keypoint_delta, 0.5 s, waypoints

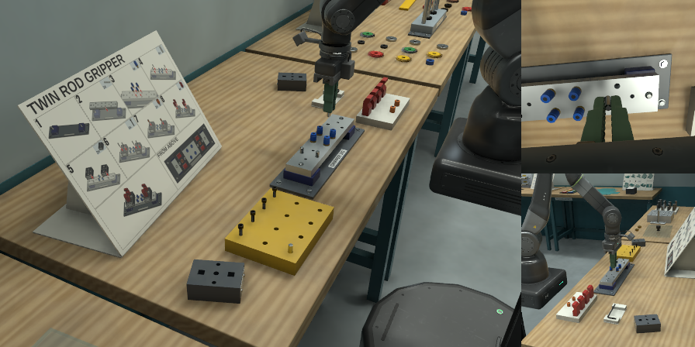R 167 515 1115, 0 100 -1, 46 1 89, 7. Base. Camera 616, 1 53 85, 100 -1 0

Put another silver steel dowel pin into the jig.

R502521513503501508497500496 B500500500
